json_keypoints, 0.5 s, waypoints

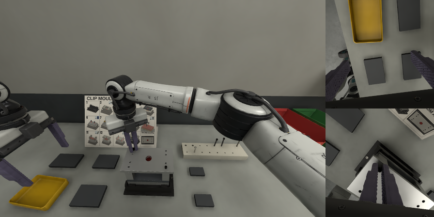R 461 117 159, 0 0 -100, 47 -88 0, 9. L 393 394 179, 0 0 -100, 100 -4 0, 128. Base. Camera 160 -1 526, 86 -1 -51, -1 -100 0
{"right": {"points": [460.6, 117.3, 278.8, 454.0, 130.0, 158.8, 467.6, 104.6, 158.8]}, "left": {"points": [392.7, 394.1, 298.9, 467.1, 391.0, 179.2, 319.2, 396.5, 178.6]}, "base": [0.0, 0.0, 0.000]}

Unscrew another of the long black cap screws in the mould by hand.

{"right": {"points": [460.7, 117.1, 278.7, 442.8, 129.6, 158.7, 478.9, 104.6, 158.7]}, "left": {"points": [392.7, 394.1, 298.5, 467.1, 391.0, 178.8, 319.2, 396.5, 178.3]}}
